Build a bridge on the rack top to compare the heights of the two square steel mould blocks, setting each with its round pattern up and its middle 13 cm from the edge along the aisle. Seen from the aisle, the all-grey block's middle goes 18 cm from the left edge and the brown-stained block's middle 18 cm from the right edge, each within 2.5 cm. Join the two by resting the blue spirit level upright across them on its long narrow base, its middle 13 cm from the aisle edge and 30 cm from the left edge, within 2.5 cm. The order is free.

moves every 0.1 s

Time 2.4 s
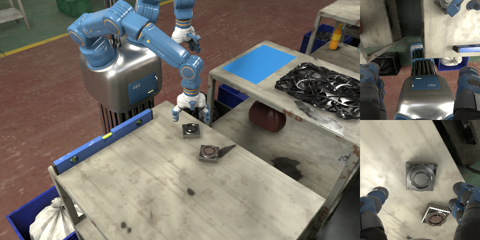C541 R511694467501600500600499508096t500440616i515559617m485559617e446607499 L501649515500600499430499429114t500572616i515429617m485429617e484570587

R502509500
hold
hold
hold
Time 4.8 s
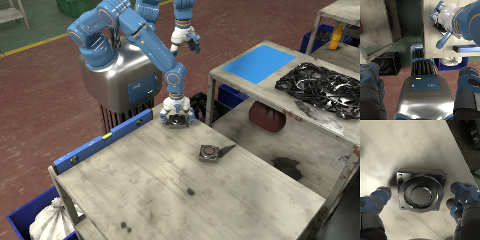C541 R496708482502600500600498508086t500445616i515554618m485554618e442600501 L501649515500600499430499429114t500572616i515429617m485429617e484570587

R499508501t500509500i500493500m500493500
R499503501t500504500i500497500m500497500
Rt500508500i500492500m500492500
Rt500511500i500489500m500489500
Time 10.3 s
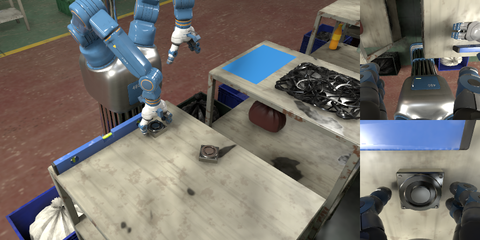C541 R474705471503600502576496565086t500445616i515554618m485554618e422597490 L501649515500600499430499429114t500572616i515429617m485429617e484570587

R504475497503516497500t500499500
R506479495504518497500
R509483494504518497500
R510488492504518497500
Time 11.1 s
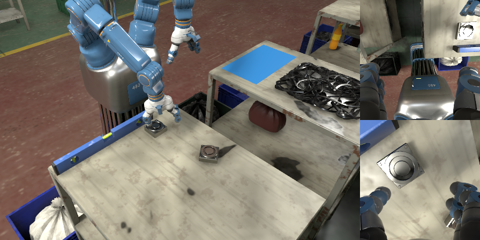C541 R483694465516598509598483514088t500444616i515554618m485554618e420595491 L501649515500600499430499429114t500572616i515429617m485429617e484570587

R511499491504518497500
R511500491504518497500
R511500492503518497500
R511499492503518497500
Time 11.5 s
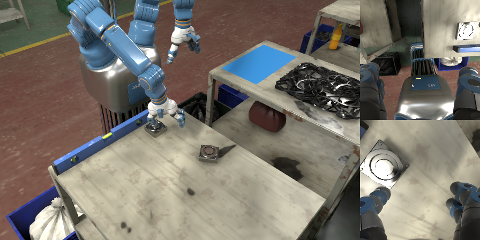C541 R488694461522597509597479486088t500444616i515555618m485554618e421597490 L501649515500600499430499429114t500572616i515429617m485429617e484570587

R512499492504518497500
R511500492504518497500
R510500492504518497500
R510500493504518497500
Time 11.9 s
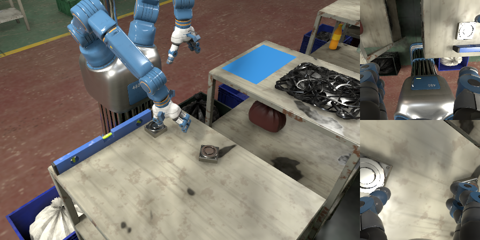C541 R493694457529595509588477458088t500444616i515555618m485555618e423599489 L501649515500600499430499429114t500572616i515429617m485429617e484570587

R511499493503518497500
R511499492503518497500
R511500492504518497500
R511500493504518497500
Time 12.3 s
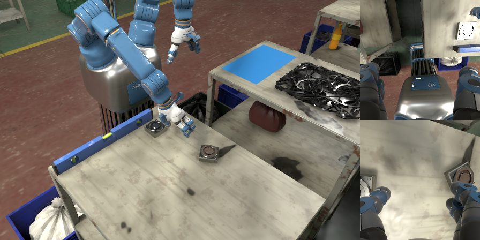C541 R498694454535593505571477434088t500444616i515555618m485555618e426601489 L501649515500600499430499429114t500572616i515429617m485429617e484570587

R510500492504518497500
R511500491503518497500
R512500492503518497500
R512499492504519497500
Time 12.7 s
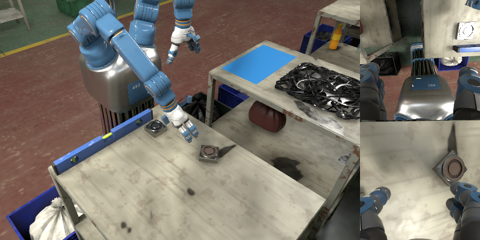C541 R503694450540592499549478415088t500444616i515555618m485555618e429603490 L501649515500600499430499429114t500572616i515429617m485429617e484570587

R511500492504518497500
R512500492503518497500
R512500492503518497500
R513499491504518497500
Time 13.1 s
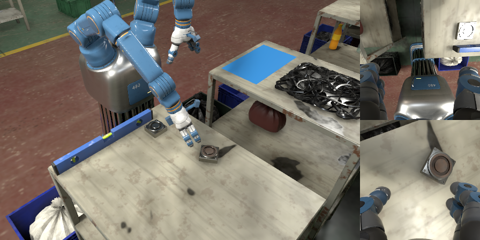C541 R509694446543590493522482404088t500444616i515555618m485555618e434604492 L501649515500600499430499429114t500572616i515429617m485429617e484570587

R514499490504518497500
R515499490503518497500
R515498488503518497500
R517498488503518497500
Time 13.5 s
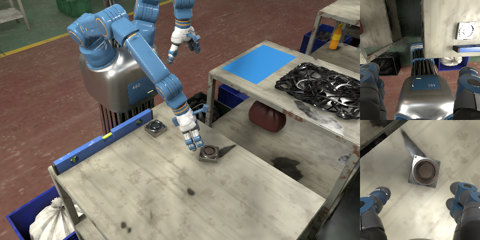C541 R516694441544589486494488401088t500444616i515555618m485555618e440608494 L501649515500600499430499429114t500572616i515429617m485429617e484570587

R519500486503518497500
R516500489503514498500
R507500495
hold
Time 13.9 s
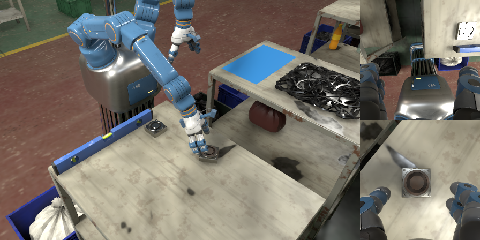C541 R521694437543588482478492403088t500444616i515555618m485555618e446614496 L501649515500600499430499429114t500572616i515429617m485429617e484570587

hold
hold
hold
R504511500t500497500i500504500m500504500
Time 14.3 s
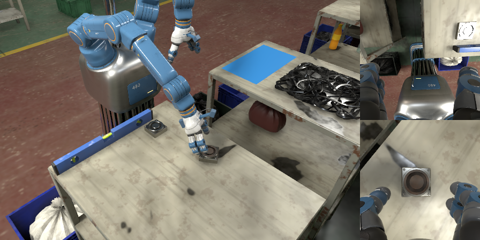C541 R521694437544588482478491403088t500444616i515555618m485555618e446614496 L501649515500600499430499429114t500572616i515429617m485429617e484570587

R508522499500499500500t500499500i500501500m500501500
R510528499
R511528499500498499500t500503500i500498499m500498499
R509522499t500502500i500500499m500500499
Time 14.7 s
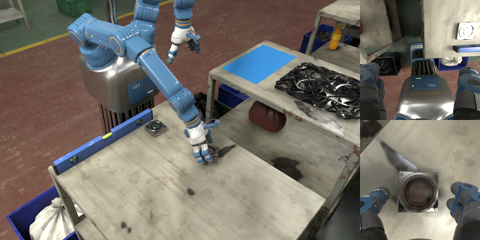C541 R526707437544588484480492402089t500443616i515555618m485555618e450626494 L501649515500600499430499429114t500572616i515429617m485429617e484570587

R506514499499500500500t500507500i500496500m500496500
R503507500t500504500
Rt500509500i500491500m500491500
Rt500512500i500488500m500488500
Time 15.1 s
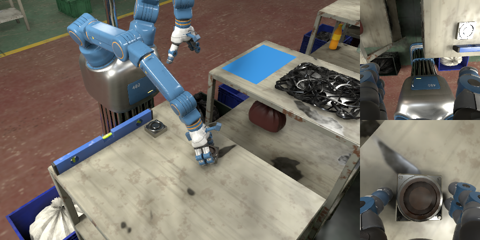C541 R527709437544588483480491402079t500448616i515550617m485550617e451631495 L501649515500600499430499429114t500572616i515429617m485429617e484570587

Rt500513500i500488500m500488500
R499502499t500512500i500488500m500488500
Rt500504500i500498500m500497500
Rt500509499i500495499m500493499
Rt500516497i500491498m500488498
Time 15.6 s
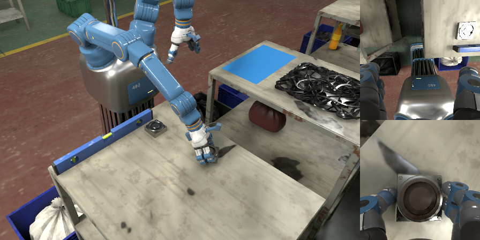C541 R527709437544588483480491402064t500455616i515541617m485543618e451631494 L501649515500600499430499429114t500572616i515429617m485429617e484570587

Rt500517497i500489498m500487498
Rt500519496i500488498m500484497
R498500499i499488498
R495490499500498500500
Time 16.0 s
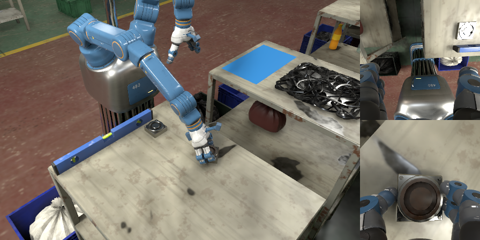C541 R527709437544588483480491402061t500457616i517538617m484543618e451630495 L501649515500600499430499429114t500572616i515429617m485429617e484570587

R489480498500496500500i498490498
R474476496500491500500i498491498m502483496
R458477496500486500500
R450485496500483500500m505482496
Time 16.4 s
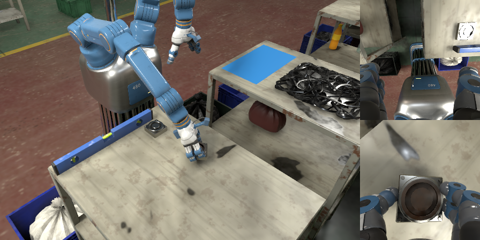C541 R514702435546588491496491400061t500458616i515538617m482544618e442620490 L501649515500600499430499429114t500572616i515429617m485429617e484570587

R451492496500482500500
R455497496500482500500
R460497497500482499500
R461496498500481500500
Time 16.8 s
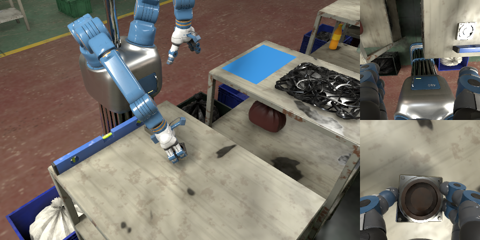C541 R495702433547588504524491403061t500458616i515538617m482544618e425615482 L501649515500600499430499429114t500572616i515429617m485429617e484570587

R460495498500481500500
R461495498500482500500
R462496497500482500500m506482496
R463497497500482500500
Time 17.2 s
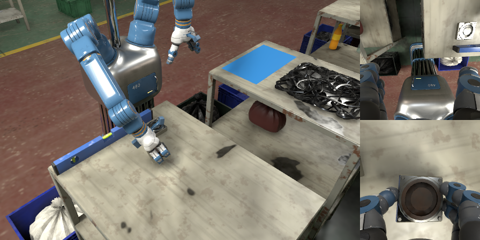C541 R478702431544588516550491414060t500458616i515538617m483544618e414616478 L501649515500600499430499429114t500572616i515429617m485429617e484570587

R462497498500482500500
R461496498500482500500
R459496498500482500500
R458496496500482500500
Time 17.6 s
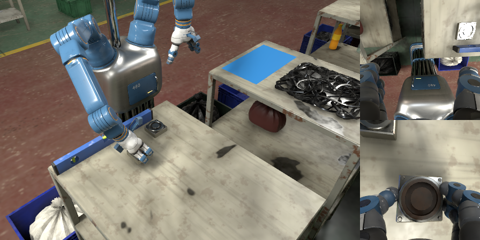C541 R460701430538588528572491431060t500458616i515538617m483544618e406618475 L501649515500600499430499429114t500572616i515429617m485429617e484570587

R456497495501482500500
R453499495501483500500
R452501496500485500500
R459503497500489500500
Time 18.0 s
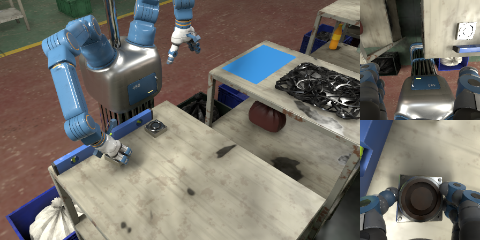C541 R440703428530588537587491451060t500458616i515538617m483544618e399622473 L501649515500600499430499429114t500572616i515429617m485429617e484570587

R470505499500494501500
R485503500i499491498m506482496
R496499501500499500500
R500497501
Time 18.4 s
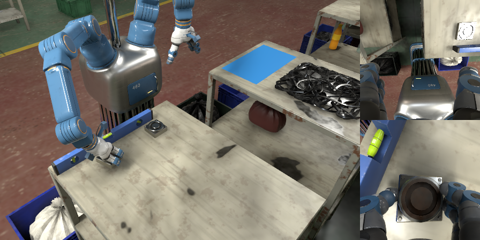C541 R434705427529588538588491454060t500458616i515538617m484544618e396624473 L501649515500600499430499429114t500572616i515429617m485429617e484570587

hold
hold
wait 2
R500496501
hold
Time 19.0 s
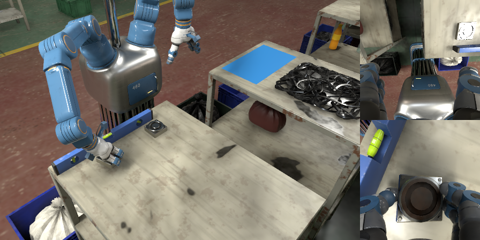C541 R434705427528588538588491454060t500458616i515538617m484544618e396624473 L501649515500600499430499429114t500572616i515429617m485429617e484570587

hold
hold
R499501501
R498506501
R498508502m507482496
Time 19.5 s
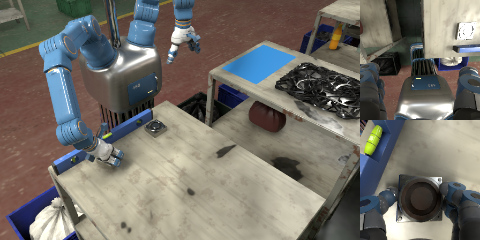C541 R434707428528588538588491454060t500458616i515538617m484544618e396625472 L501649515500600499430499429114t500572616i515429617m485429617e484570587

R499508502t500513497i499493498m502486497
R500504501t500504500i500498500m502495500
R499503501t500499500i499501500m499500500
Rt500499500i499502501m499501500
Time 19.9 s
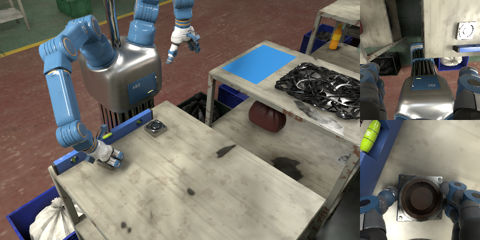C541 R434708428529588538588490454063t500456616i516538617m484546618e396626472 L501649515500600499430499429114t500572616i515429617m485429617e484570587

Rt500498500i499503501m499501500
Rt500498500i499504501m500502500
Rt500494500i499509501m500505500
Rt500489500i498518500m500512499
R500502501t500491500i498519499m501509499
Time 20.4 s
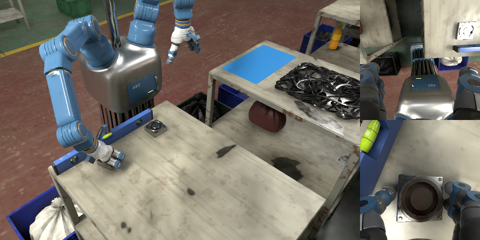C541 R434709428529588538588491454078t500450616i515549618m484552618e396626472 L501649515500600499430499429114t500572616i515429617m485429617e484570587

Rt500492499i499512499m501505499
R499499501499500501500t500495499i500502499m501499499
R499485502497502502500t500496499m500498500
R499469504495505504500t500502500i501497500m500497500
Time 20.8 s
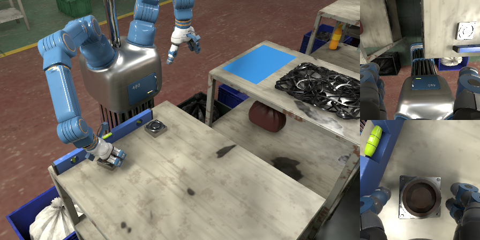C541 R434704428527590535587492452087t500444615i515555617m485554617e395623473 L501649515500600499430499429114t500572616i515429617m485429617e484570587

R498465509492507507500t500510500i501492500m500493500
R496469515489509509500t500513500i500487500m500488500
R494477522488510510500t500513500i500487500m500488500
R492485526489510510500t500512500i500487500m500488500
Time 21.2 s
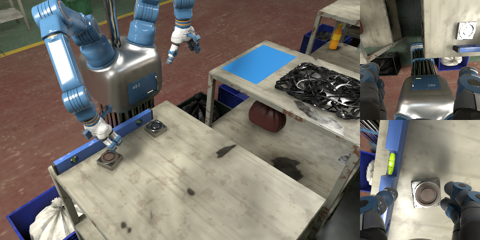C541 R432693436518597516581495441065t500456616i515544617m485543617e394599483 L501649515500600499430499429114t500572616i515429617m485429617e484570587

R492492529489510509500t500511500i500488500m500488500
R493497531489510510500t500502500i500498500m500498500
R492499533490508509500t500508498i500494499m500494499
R492499531492507507500t500504500i500497500m500496500
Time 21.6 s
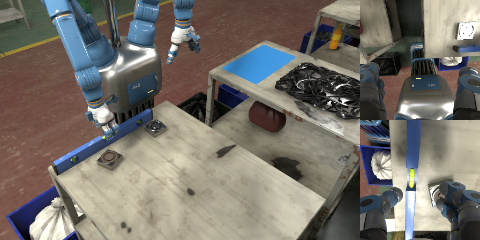C541 R429691449506600498573494432050t500464615i515537617m485536617e396583495 L501649515500600499430499429114t500572616i515429617m485429617e484570587

R495499519496504504500t500504500m500496500
R498500507t500508498i500493499m500492498
Rt500499500i500500501m500500501
Rt500504499i500496499m500496499
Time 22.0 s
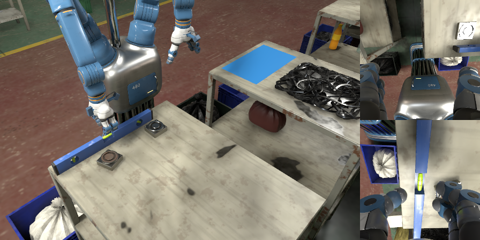C541 R428691453504600496571495430041t500468615i515533617m485532617e397580498 L501649515500600499430499429114t500572616i515429617m485429617e484570587

R500499500500500500500t500497502i500500501m500501501
Rt500498501
R500506500
R500518499
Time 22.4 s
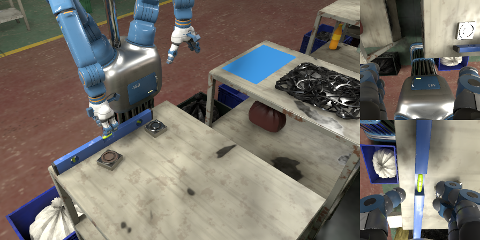C541 R428693453504600496571494430043t500467616i515532617m485532617e397581498 L501649515500600499430499429114t500572616i515429617m485429617e484570587

R500527499t500501500i500499500m500499500
R500530498t500504499i500497499m500497499
R499526499t500502500i500498500m500499500
R499518500t500504499i500496499m500497499
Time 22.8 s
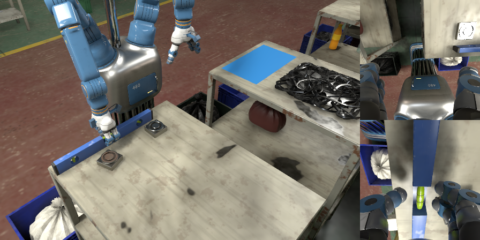C541 R428705452504600496571495430039t500469615i515531617m485531617e401587492 L501649515500600499430499429114t500572616i515429617m485429617e484570587

R499511501t500501500i500498500m500499500
R499506501t500506500i500493500m500493500
Rt500510501i500489501m500489501
R500500501t500510500i500489500m500489500
